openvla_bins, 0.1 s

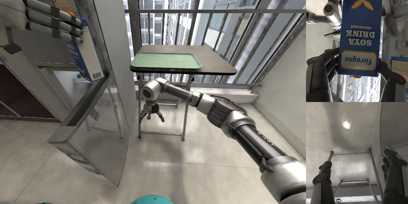R -9 114 667, 0 75 66, -100 -5 5, 126, tips 0 -75 145, 23 74 147, 0 74 147, -23 74 147. L -258 -224 315, 57 -14 81, -77 -42 48, 82, tips 0 53 145, 23 -47 147, 0 -46 147, -23 -46 147. Camera 1009, 0 -75 -66

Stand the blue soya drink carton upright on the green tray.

128 128 128 128 128 128 255 128 128 128 128 128 128 128 128 128 128 128 128 129 128 127 129 128 128 136 128 128 128 128 128 128 128 128 128 128 128 128
